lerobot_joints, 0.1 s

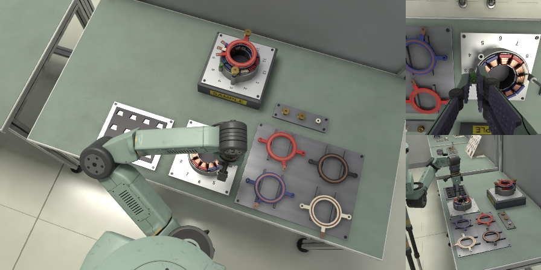R joints -67 109 52 128 51 104 106, 510 -22 158, 1 -1 -100, -2 100 -1, 10. Torso joints 586. Base. Camera 246 -37 1193, 30 11 -95, 33 -94 0
{"j1.pos": -67.5, "j2.pos": 108.8, "j3.pos": 52.4, "j4.pos": 128.3, "j5.pos": 51.2, "j6.pos": 104.3, "j7.pos": 106.5, "grip.pos": 8, "t1.pos": 585.6, "forward.pos": 0.0, "left.pos": 0.0, "turn_left.pos": 0.0}

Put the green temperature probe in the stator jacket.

{"j1.pos": -70.9, "j2.pos": 105.7, "j3.pos": 52.1, "j4.pos": 132.7, "j5.pos": 51.4, "j6.pos": 104.6, "j7.pos": 106.5, "grip.pos": 0, "t1.pos": 585.6, "forward.pos": 0.1, "left.pos": -0.1, "turn_left.pos": 0.0}
